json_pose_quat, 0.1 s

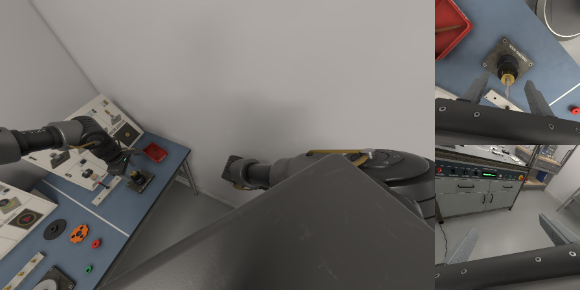R -136 -356 78, -93 4 -36, -16 84 51, 110. L 570 185 112, 0 0 -100, -91 41 0, 65. Camera 116 -34 733, 52 -27 -81, -46 -89 0
{"right": {"position": [-0.136, -0.356, 0.078], "rotation": [0.540, 0.218, -0.794, -0.176], "gripper": 0.110}, "left": {"position": [0.570, 0.185, 0.112], "rotation": [0.003, -0.543, 0.839, 0.000], "gripper": 0.065}}

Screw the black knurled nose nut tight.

{"left": {"position": [0.567, 0.185, 0.160], "rotation": [0.011, -0.543, 0.839, -0.010]}}
